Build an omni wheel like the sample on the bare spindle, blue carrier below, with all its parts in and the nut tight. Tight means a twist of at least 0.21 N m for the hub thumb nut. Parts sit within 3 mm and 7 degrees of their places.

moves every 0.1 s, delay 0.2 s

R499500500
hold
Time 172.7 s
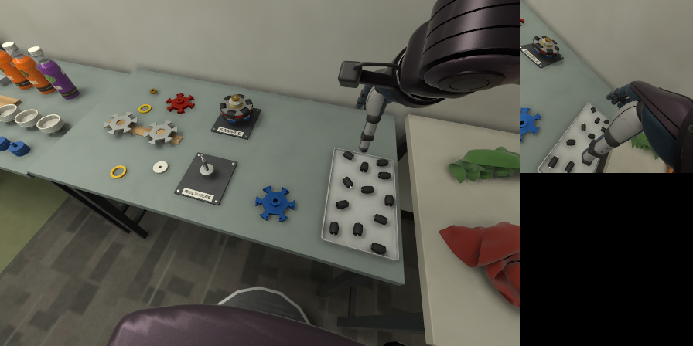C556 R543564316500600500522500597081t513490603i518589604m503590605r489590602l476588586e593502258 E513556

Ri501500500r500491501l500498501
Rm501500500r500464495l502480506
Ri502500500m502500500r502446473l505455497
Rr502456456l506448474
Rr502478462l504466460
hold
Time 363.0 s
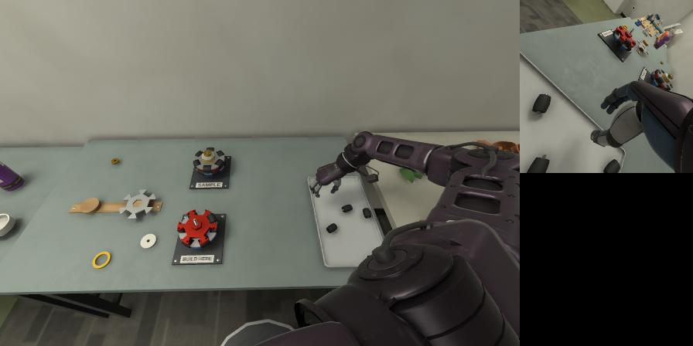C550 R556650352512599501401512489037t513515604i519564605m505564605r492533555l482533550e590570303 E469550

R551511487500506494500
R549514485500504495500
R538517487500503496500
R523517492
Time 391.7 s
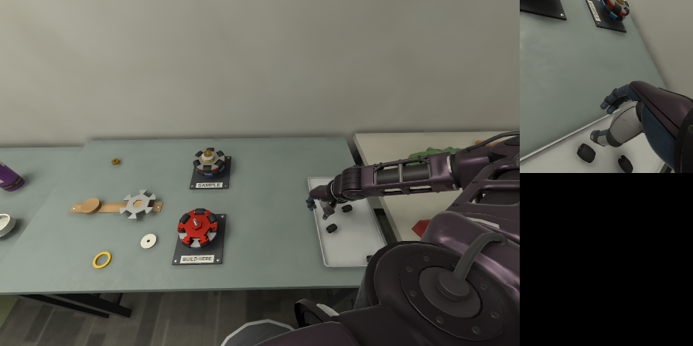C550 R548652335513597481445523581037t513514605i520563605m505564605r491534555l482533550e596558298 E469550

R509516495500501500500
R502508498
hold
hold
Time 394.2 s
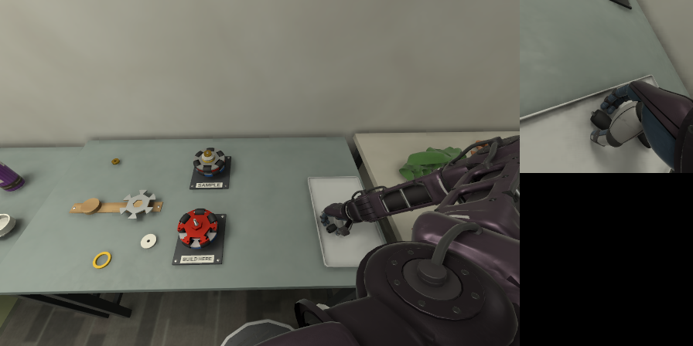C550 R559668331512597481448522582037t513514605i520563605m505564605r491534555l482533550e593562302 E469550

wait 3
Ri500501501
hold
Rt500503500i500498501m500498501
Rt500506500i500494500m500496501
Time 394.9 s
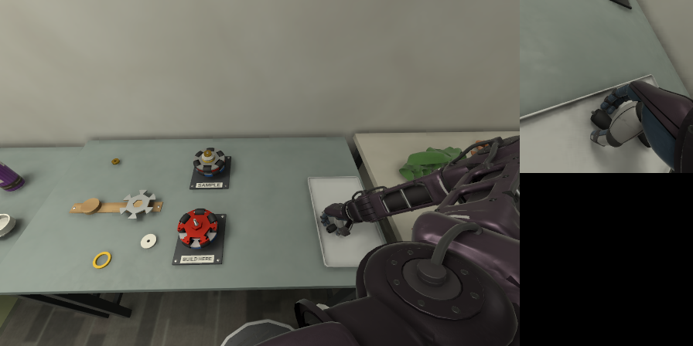C550 R559668331512597481448522582037t513514605i520563606m505564605r491534555l482533550e594562302 E469550

Ri500493499m500495500
Rt500505500i500492500m500494500
Rt500505500i500494500m500494500
R499499500t500505500i500495500m500495500
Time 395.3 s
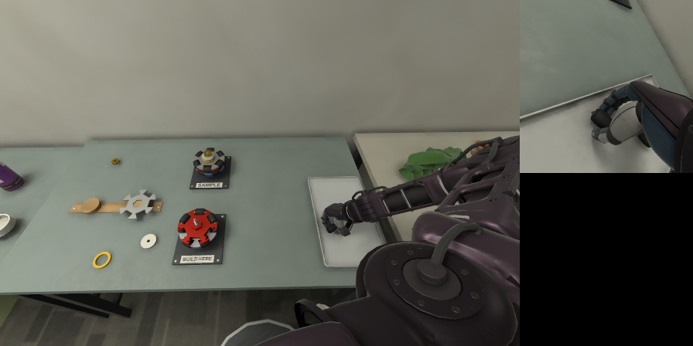C550 R559668331512597481448522582027t513519605i520558605m505560606r491534555l482533550e593562301 E469550

Rt500503500i500498500m500494500
Rt500500499i500498499m500494499
Rt500506499i499495499m500498499
Rt501513497i499493498m500497498r500500498l501500499
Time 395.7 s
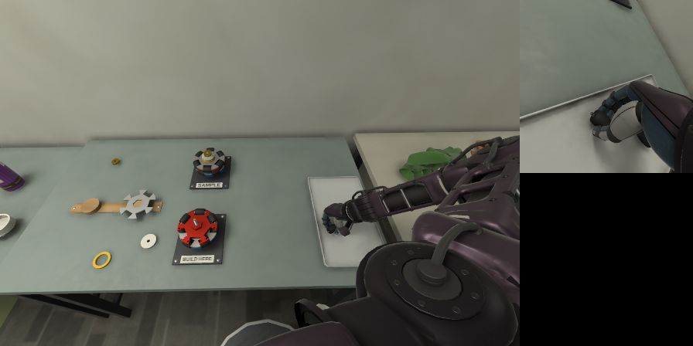C550 R559668331512597481448523582021t513521605i520554606m505554606r491534555l482533550e593562302 E469550

Rt501519495i499492498m500495497l501500498
Rr500500497
R499496499t502518495i499491497m500493497l500500498
R499490500t502517495r500500498l500500498
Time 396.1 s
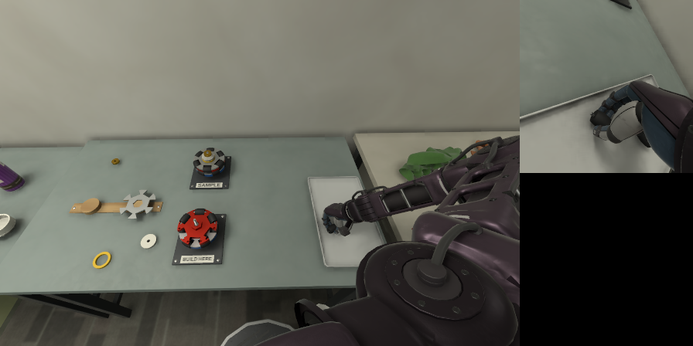C550 R559668331512597481448523582019t512523605i520553606m505554605r492534554l482533548e593562302 E469550

R499486500i498490497r500500498
R499486499r500500498l500500498
R500490499
Rr500500498l500501498
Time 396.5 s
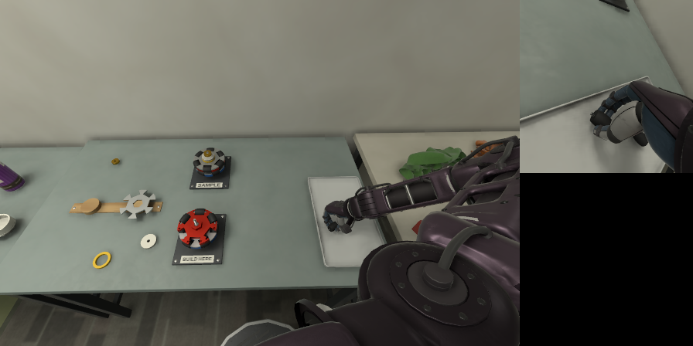C550 R559664331512597481448523582018t512523605i520553606m505554605r492534551l482533546e595560299 E469550

R499499499
hold
Rt503517495r500501498l500501499
hold
hold
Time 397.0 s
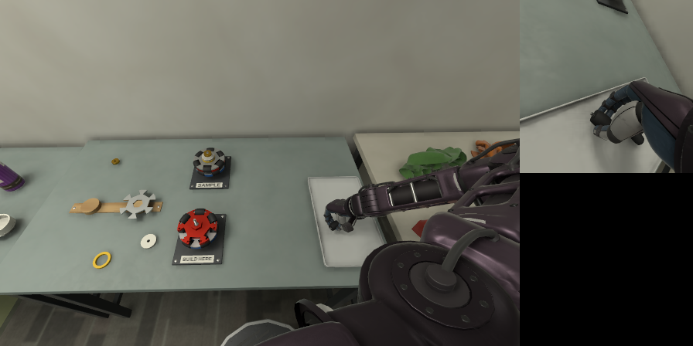C550 R559662331512597481448523582018t512523605i520553606m505554605r492534549l482534544e597559297 E469550

hold
hold
R489493504501499500500
R477487508502498502500
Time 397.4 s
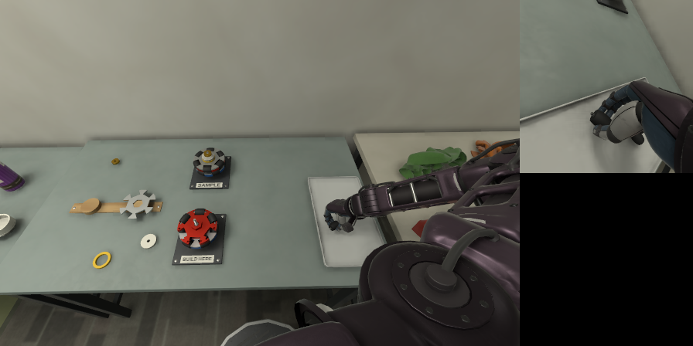C550 R559662331512597481448523582018t513523605i520553606m505554605r492535548l482535543e597559298 E469550

R462485510503497503500
R451485511503496505500
R447486509504495507500
R447487507504495508500
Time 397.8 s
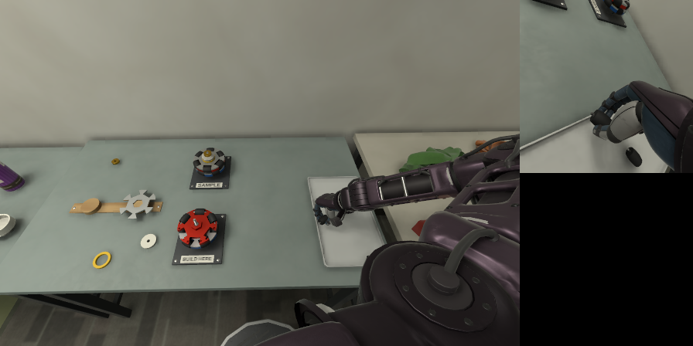C550 R548658334510598484444518581018t513523605i520553606m505554605r492535548l482535543e595559299 E469550

R447487504505494509500
R445487502505493511500
R445488499505492512500
R445489496505492512500
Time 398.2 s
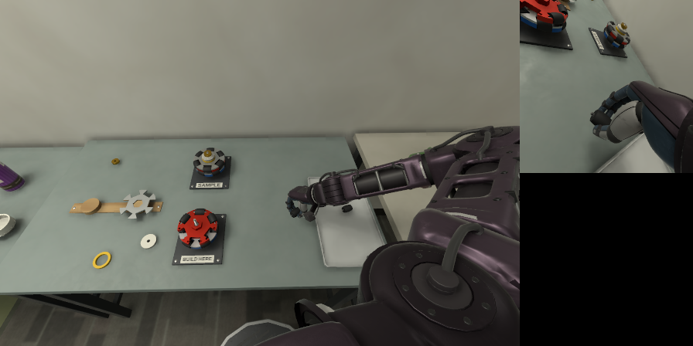C550 R525652337499600491436506577018t513523605i520553606m505554605r492535548l482535543e590562306 E469550

R446490493505492512500
R446491490505492512500
R447491487504492512500
R446492484503493511500
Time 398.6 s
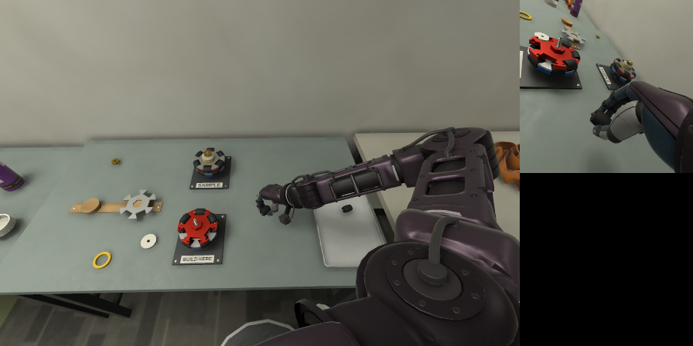C550 R502648335482598497428489568018t513523605i520553606m505554605r492535548l482535543e582568312 E469550

R448495481502494510500
R449499479502494510500
R453503478502495508500
R459507479502496506500
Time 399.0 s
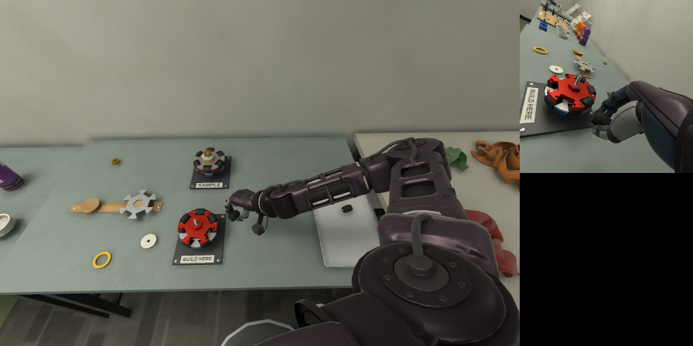C550 R476645327466594498424474559018t513523605i520553606m505554605r492535548l482535543e569580317 E469550

R473512484501497504500
R487514490
R496510496500500501500
Re498502500
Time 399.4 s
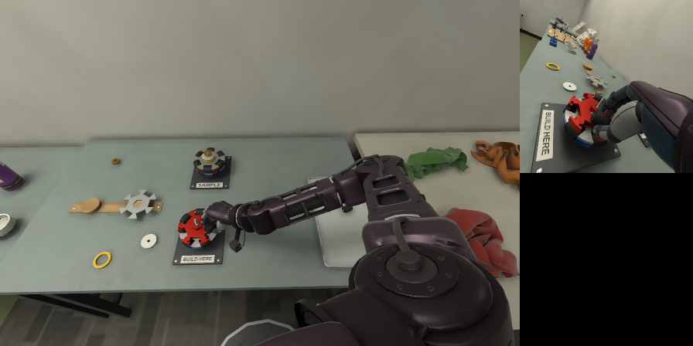C550 R465649321460592497423468556018t513523605i520553606m505554605r492535548l482535543e562588317 E469550

hold
hold
R500502499500499500500
R500505499501498501500
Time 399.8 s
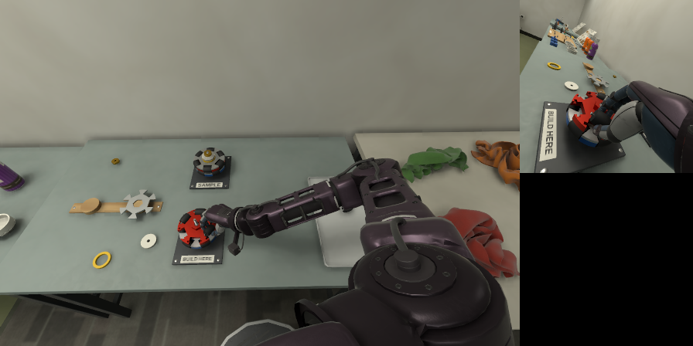C550 R464651320460591497423468556018t513523605i520553606m505554605r492535548l482535543e560590317 E469550

R499505499
R499504500501499500500
R500502500502499499500
R500502501503500498500
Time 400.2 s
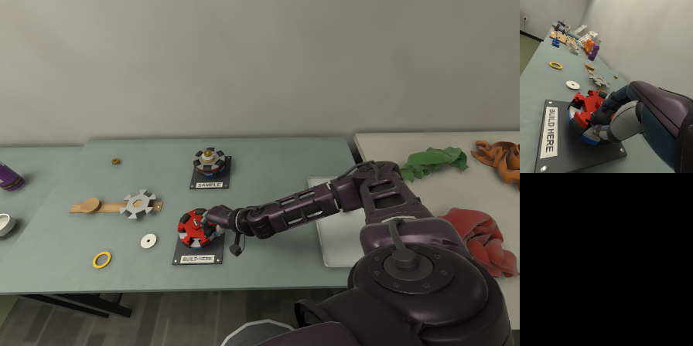C550 R464652320459591497423467554018t513523605i520553606m505554605r492535548l482535543e560591316 E469550

R500501500505500496500
R499502499508500495500
R498503497510500494500
R498504496511500494500
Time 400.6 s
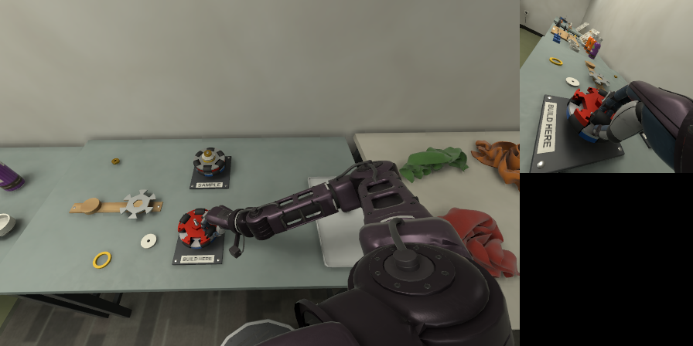C550 R464653321462593502421467551018t513523605i520553606m505554605r492535548l482535543e560591316 E469550

R498503497508500496500
R498503497
hold
hold
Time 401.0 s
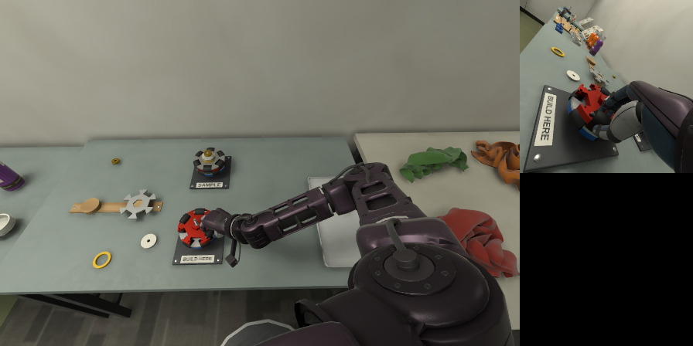C550 R464655320468594514419465547018t513523605i520553606m505554605r492535548l482535543e557593316 E469550

hold
Rt501513497i499493498m500496499r500501499
Rt500504499i500497499m500498500r500501500
Rt500499500i500501500m500501500r500499500
Rt500497500i500503500m500503500r500499500
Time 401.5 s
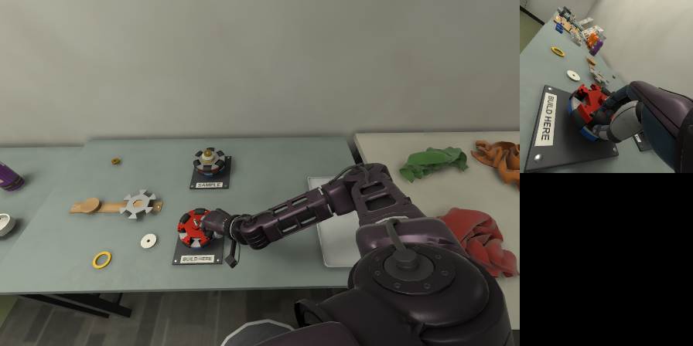C550 R464655320468594515419465547019t513523605i520553606m505554605r492535547l482535543e556593316 E469550

Rt500496500i500506500m500506500
Rt500492499i500512499m500511500r500500503l501498502
Ri500508500m500512501r500499503l500499502
Rt500497500m500508501r500501505l500498505
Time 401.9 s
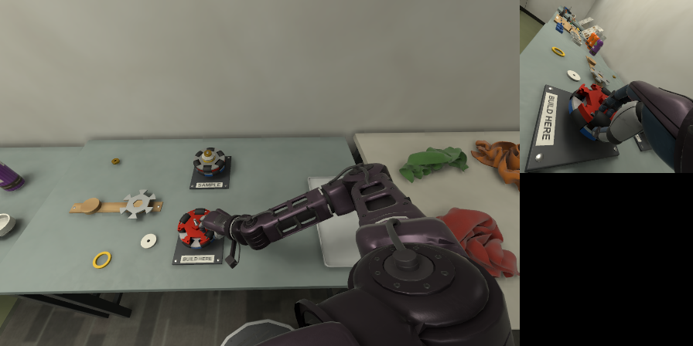C550 R464655320468594514419465547026t513519605i520558606m505557604r492534548l482535543e556594316 E469550

R500498499m500501500r500500505
R502491501i500499500m500498500l500500503
R506484505500501499500t500501500m500497500l501500501
R517482515499503498500r500500501l501500501e516478506
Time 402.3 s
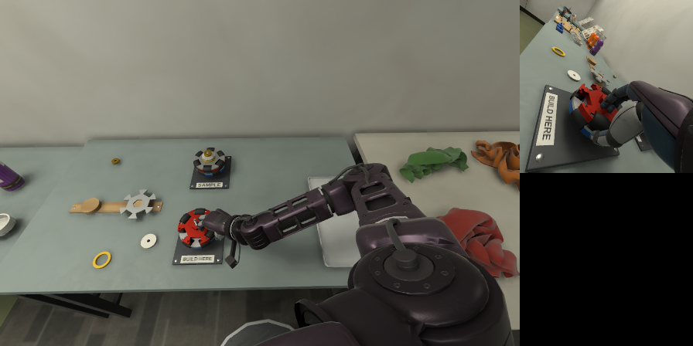C550 R464655320469594514419466547039t513514605i520564606m505566605r492534553l482533548e557593316 E469550

R530485523498504497500r500500501e525473504
R540488528498505496500l500500501e531471500
R546492529497506495500l500500501e532472495
R547495528496508494500e530473493
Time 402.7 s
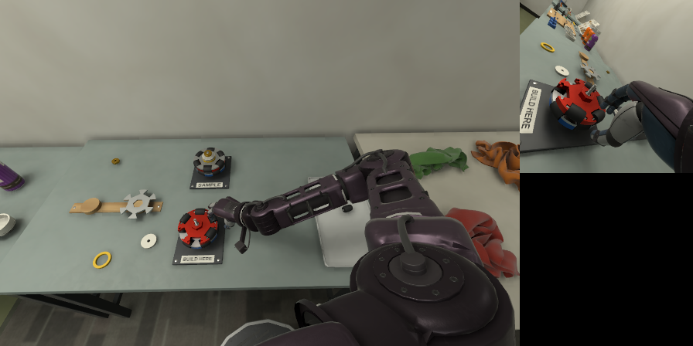C550 R473648327472595514420469551037t513515605i520564606m505564605r492534555l482533549e563585318 E469550

R548497526496509494500e527474492
R549499524495510493500e525477490
R551500522494511492500e522479489
R552501519494512492500
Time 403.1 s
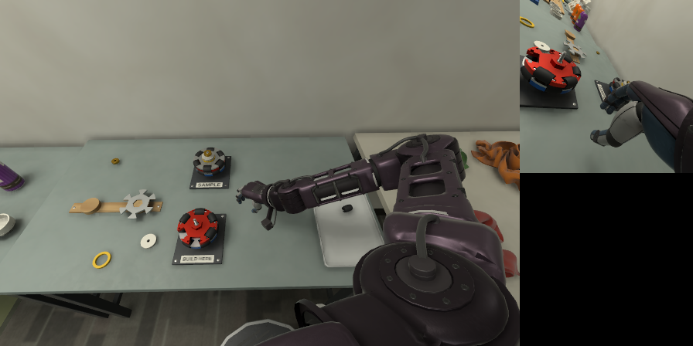C550 R494646339482598511425479562036t513515605i520564606m505564605r492534555l482533550e575574316 E469550

R553501517494512492500
R554502515493512492500
R553503512492512493500
R554505510492512493500
